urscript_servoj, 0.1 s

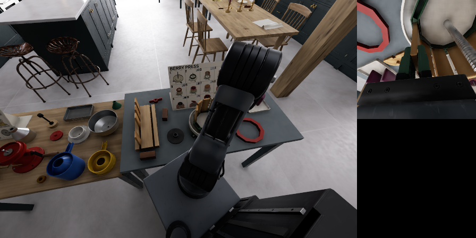R joints 62 20 118 0 43 -23, 243 -349 941, 0 0 -100, 64 77 0, 9. Torso joints 505. Base. Camera 0 127 1522, 48 -31 -82, -55 -84 0
servoj([1.0860, 0.3432, 2.0519, -0.0026, 0.7499, -0.3948])
rq_move(230)
set_torso([0.505])
set_base([0.000, 0.000, 0.0000])

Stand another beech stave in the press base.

servoj([1.0872, 0.3515, 2.0590, 0.0005, 0.7286, -0.3981])
rq_move(254)
